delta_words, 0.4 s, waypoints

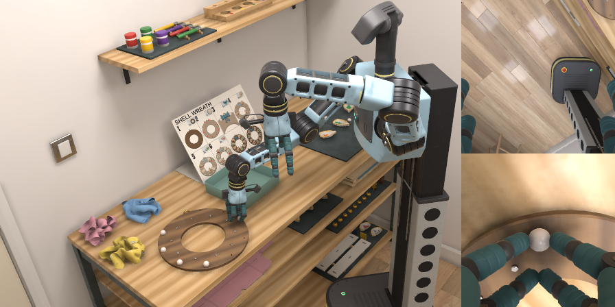R -107 1200 1492, -14 99 -4, 27 0 -96, 15, tips 19 -14 131, 19 17 131, -19 7 131, -19 -7 131. L 50 718 1122, 0 100 0, -9 0 100, 112, tips 19 66 131, 19 -66 131, -19 -66 131, -19 66 131. Base. Camera 1242, -5 53 85, 99 10 0

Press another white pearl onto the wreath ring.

R down 12 close 15t500501501i500497499m500499500r500502499 L near 1 tipaway 0 B501499500
